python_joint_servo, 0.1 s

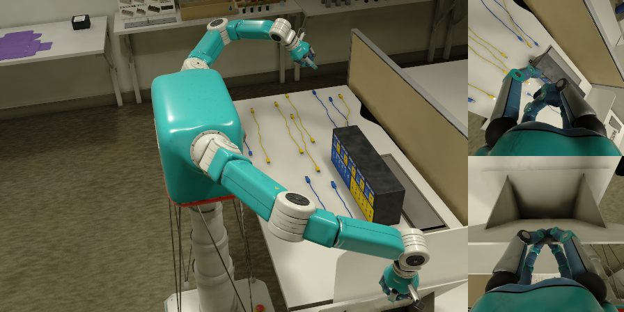R joints 56 88 -76 65 -65 73 31, 416 -630 962, 1 15 -99, -68 72 10, 4, tips 0 -7 123, 7 0 123, 0 10 121, -11 0 121. L joints 69 81 -50 115 -110 75 53, 530 342 1174, 64 0 -77, 77 0 64, 0, tips 0 -15 98, 18 0 123, 0 15 76, -18 0 123. Torso joints 512. Base. Camera -98 -1352 2014, 13 80 -58, 98 -21 -7
right.servo_j([0.980, 1.532, -1.329, 1.126, -1.134, 1.276, 0.539])
right.gripper.move(0.004)
right.move_thumb(0.000, -0.007, 0.123)
right.move_index(0.007, 0.000, 0.123)
right.move_middle(0.000, 0.010, 0.121)
right.move_ring(-0.011, 0.000, 0.121)
left.servo_j([1.208, 1.410, -0.866, 2.016, -1.916, 1.308, 0.933])
left.gripper.move(0.000)
left.move_thumb(0.000, -0.015, 0.098)
left.move_index(0.018, 0.000, 0.123)
left.move_middle(0.000, 0.015, 0.076)
left.move_ring(-0.018, 0.000, 0.123)
torso.move(0.512)
base.move(0.000, 0.000, 0.000)

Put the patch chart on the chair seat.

right.servo_j([0.978, 1.527, -1.334, 1.126, -1.149, 1.266, 0.542])
right.gripper.move(0.000)
right.move_thumb(0.001, 0.014, 0.108)
right.move_index(-0.016, 0.000, 0.106)
right.move_middle(0.004, 0.000, 0.116)
right.move_ring(0.001, -0.009, 0.114)
left.servo_j([1.209, 1.409, -0.866, 2.015, -1.916, 1.309, 0.933])
left.move_thumb(0.000, -0.023, 0.085)
left.move_index(0.019, 0.000, 0.124)
left.move_middle(0.000, 0.017, 0.079)
